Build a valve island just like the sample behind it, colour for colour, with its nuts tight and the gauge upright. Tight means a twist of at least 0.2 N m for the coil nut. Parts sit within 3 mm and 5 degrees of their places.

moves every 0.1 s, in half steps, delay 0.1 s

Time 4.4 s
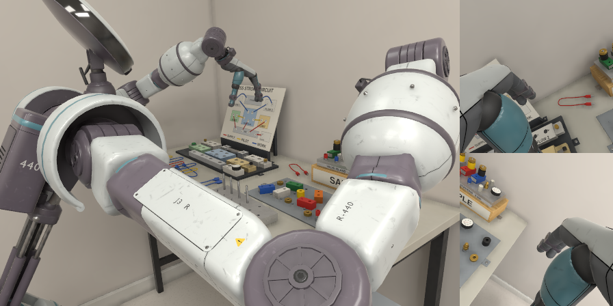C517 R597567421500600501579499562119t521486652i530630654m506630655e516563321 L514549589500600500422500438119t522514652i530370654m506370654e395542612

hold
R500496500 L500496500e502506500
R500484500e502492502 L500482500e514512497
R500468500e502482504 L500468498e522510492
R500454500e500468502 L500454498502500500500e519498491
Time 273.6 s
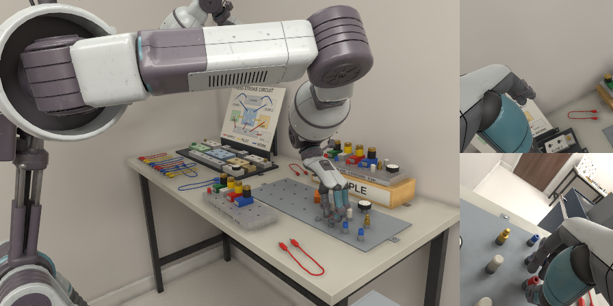C517 R566619478495600492535494406017t521539653i534576654m509576654e549503416 L514513589500600500421501438119t522514652i530370654m506370654e403525599

Ri500495500m500495500
Rt500503500i500495500m500495500
Ri500495500m500495500
Rt500503500i500495500m500495500
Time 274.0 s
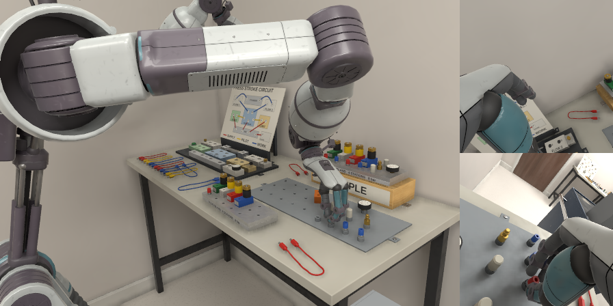C517 R566619478495600492535494406007t522543653i534570655m509570654e549503416 L514513589501600500421501438119t522514652i530370654m506370654e403525599

Rt500499500i500499500m499500500
Rt500503499i499499499m500499499
Rt500507498i499497498m500498498
Rt501509497i499496498m500497498
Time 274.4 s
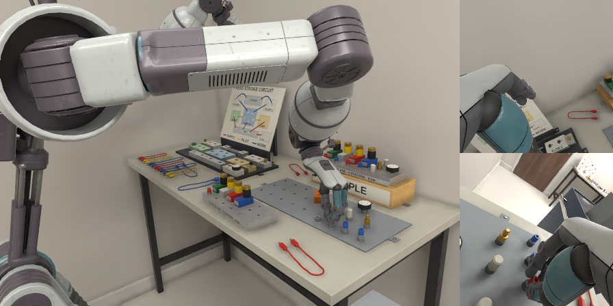C517 R566619478495600492535494406005t522543653i534568655m509569654e549503416 L514513589501600500421501438119t522514652i530370654m506370654e403525599

R500496500t501508498
R500492500i499496499m499497499
R500486500
R500482500m500497499
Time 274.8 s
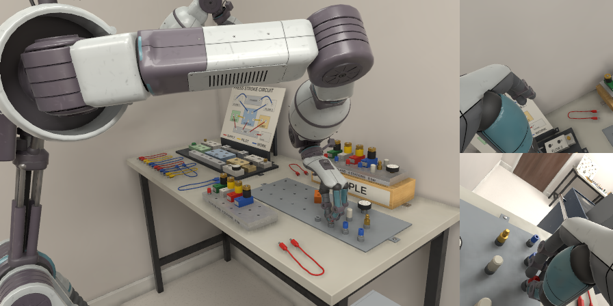C517 R566618478496600492535494406003t522545652i534568654m509568654e549503416 L514513589500600500421501438119t522514652i530370654m506370654e403525599

R496474502i499495498
R488464507
R467442518
R444426528e495456510
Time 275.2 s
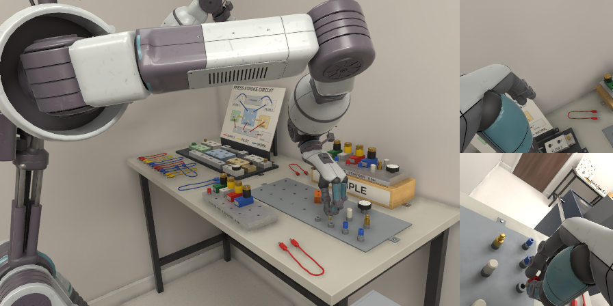C517 R565613478496600492535494406002t522545652i534567654m509567654e549500414 L514513589500600500421501438119t522514652i530370654m506370654e403525599

R417434542500498500500e494460528
R399454551e491474549
R390480556498498502500
R390490558498498502500
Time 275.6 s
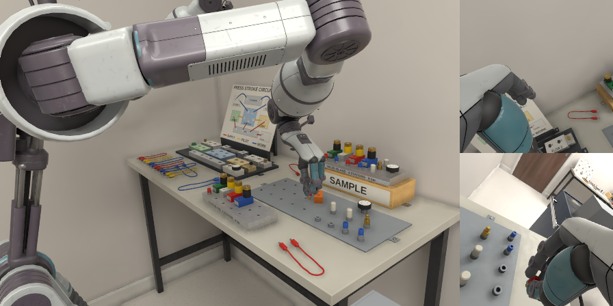C517 R548600486497600492535494407002t522545652i534567654m509567654e547493419 L513513589500600500421500438119t522514652i530370654m506370654e403525599

R388502554
R388504554500498502500
R388500556500496502500e478508582
R388502556e474508588
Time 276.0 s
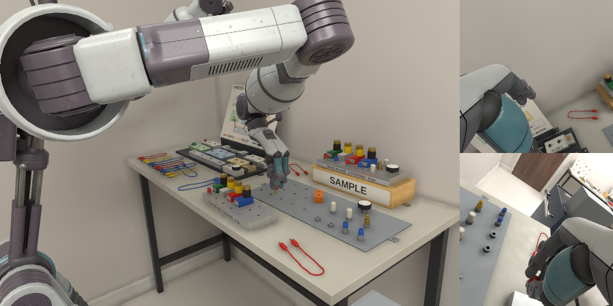C517 R525599498497600492537494407002t522545652i534567654m509567654e545494434 L514513589500600500421500438119t522514652i530370654m506370654e403525599

R388508556e470516588
R390518554500498502500e466526589
R399532551
R409550545
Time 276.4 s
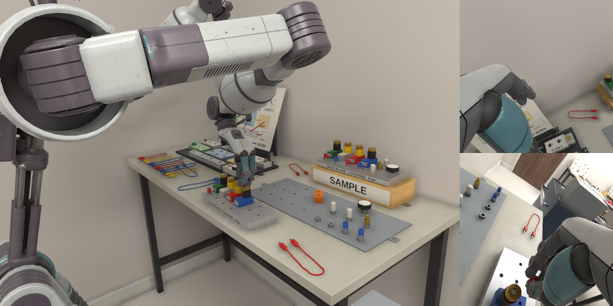C517 R502600509497600492539494408002t522545652i534567654m509567654e538497453 L514513589500600500421501438119t522514652i530370654m506370654e403525599

R434548533
R461532521500498502500
R484516507
R496506500
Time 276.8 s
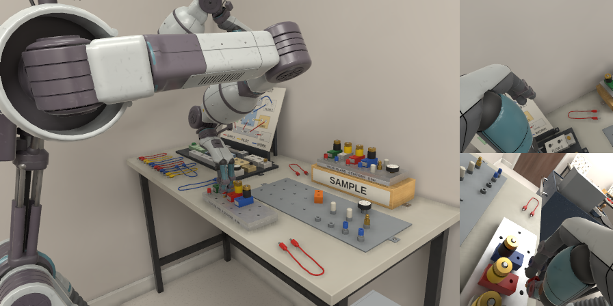C517 R487609516496600491539493408002t522545652i534567654m509567654e532505466 L514513589500600500421501438119t522514652i530370654m506370654e403525599

R500500500
hold
hold
hold
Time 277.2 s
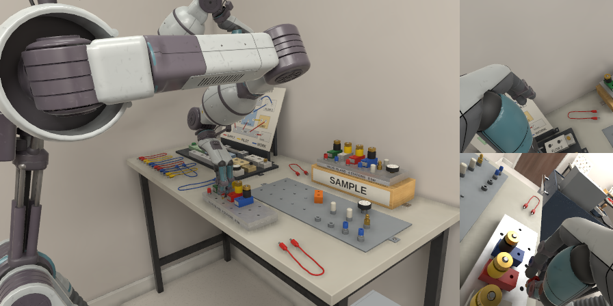C517 R486610517496600491540494408002t522545652i534567654m509567654e531506467 L514513589500600500421501438119t522514652i530370654m506370654e403525599

hold
hold
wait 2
R500506502502500498500
R502510504502500496500
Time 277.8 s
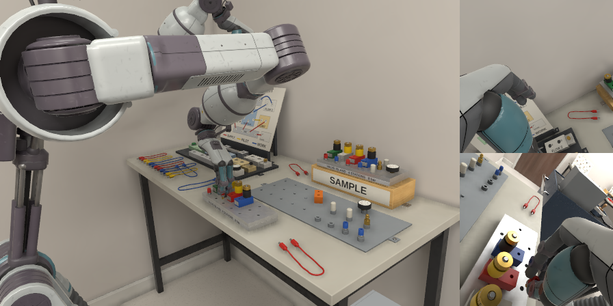C517 R486610517496600491540494409002t522545652i534567654m509567654e531506467 L514513589501600500421501438119t522514652i530370654m506370654e403525599

R500514502
R500514500
R500510500
R502506500
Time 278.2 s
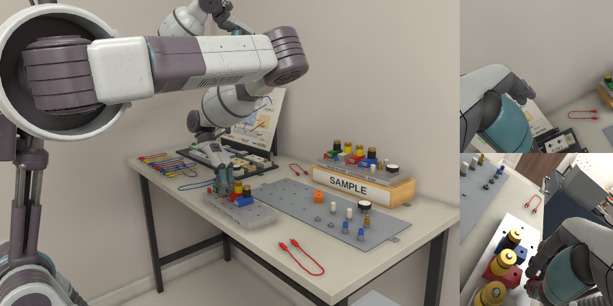C517 R486613517497600492540494408002t522545652i534567654m509567654e531508468 L514513589500600500421501438119t522514652i530370654m506370654e403525599

hold
hold
hold
R498500500
R498502498
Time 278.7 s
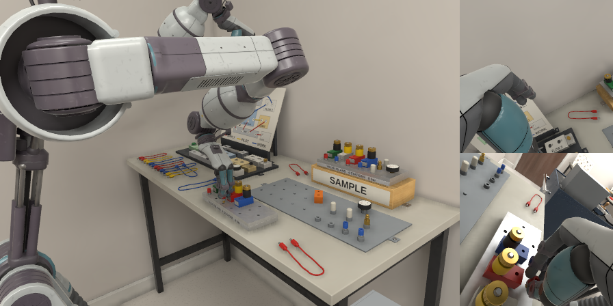C517 R487613517498600492540494408002t522545652i534567654m509567654e531508468 L514513589501600500421501438119t522514652i530370654m506370654e403525599

R498506496
R498506496
R500508498
R500508500
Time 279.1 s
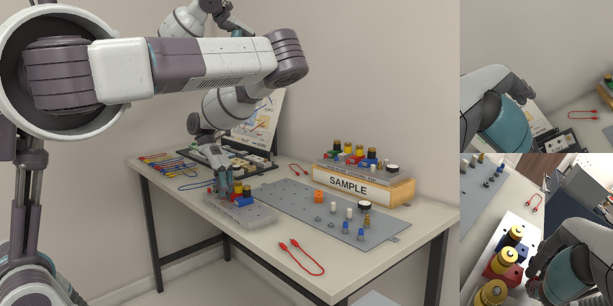C517 R486614517498600492540494408002t522545652i534567654m509567654e531508468 L514513589501600500421501438119t522514652i530370654m506370654e403525599

Rt501508498
hold
hold
R502506500t501512496i498494498m500496498
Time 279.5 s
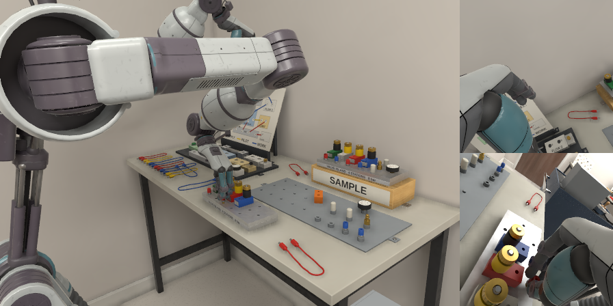C517 R486615517498600492540494408002t521545652i534567654m509567654e531509468 L514513589501600500421501438119t522514652i530370654m506370654e403525599

R502508502t501515495i498492497m500494498
R500514502
R500518500t502514495m499494498
R500522500
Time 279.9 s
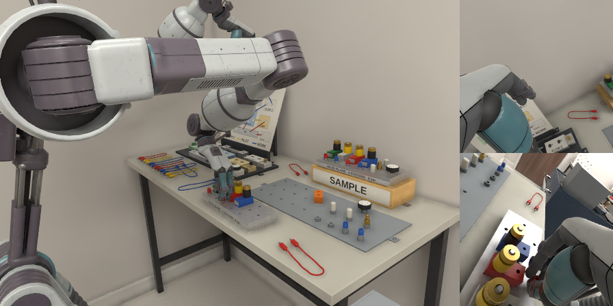C517 R486615517498600492540494408001t521546652i534567654m509567654e530509468 L514513589501600500421501438119t522514652i530370654m506370654e403525599

R502524500
R502522500
hold
hold
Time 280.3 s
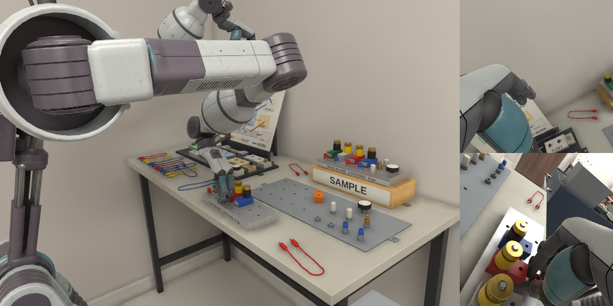C517 R486617517498600492540494408000t521547652i534567654m508567654e530511468 L513513589500600500421501438119t522514652i530370654m506370654e403525599

hold
R502508500
R502504500
R502500500
R500498500
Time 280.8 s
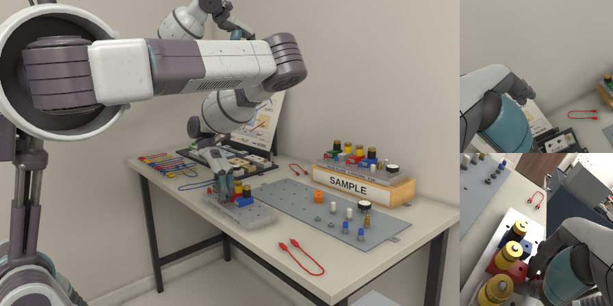C517 R486617517498600492540494408000t521547652i534567654m508567654e530511468 L514513589500600500421501438119t522514652i530370654m506370654e403525599

hold
Rt501513496m500493496
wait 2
Rt501510497i498494498m500495498
R502502502t500503499i499498499m500498499
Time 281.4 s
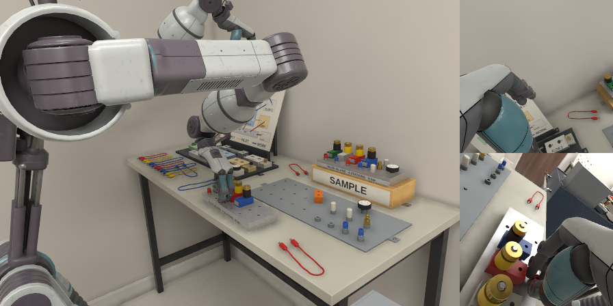C517 R486617517498600492540494408000t521546652i534567654m509567654e530511468 L514513589501600500421501438119t522514652i530370654m506370654e403525599

Rt500499500i500501500m500501500
hold
R500500500t500499500i500501500m500501500
R500498500t500499500m500501500
